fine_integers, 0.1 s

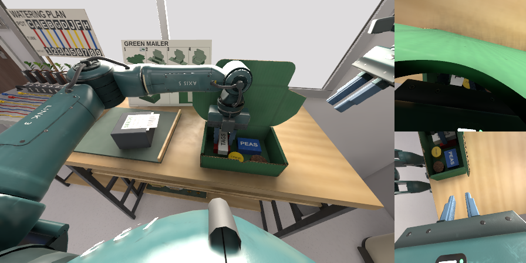R 455 -304 193, 0 42 -91, 100 -1 0, 24. L 426 -33 44, 0 0 -100, -1 -100 0, 38. Base. Head 8 43. Camera 111 12 370, 72 10 -68, 14 -99 0
45514,-30428,19312,-19930,-19663,-4399,2444,42616,-3264,4431,-31410,88,41,3828,0,0,0,1408,7499

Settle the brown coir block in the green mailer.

45514,-30431,19310,-19931,-19663,-4398,2444,42623,-3260,5052,-31414,69,40,4328,2,7,2,1385,7483
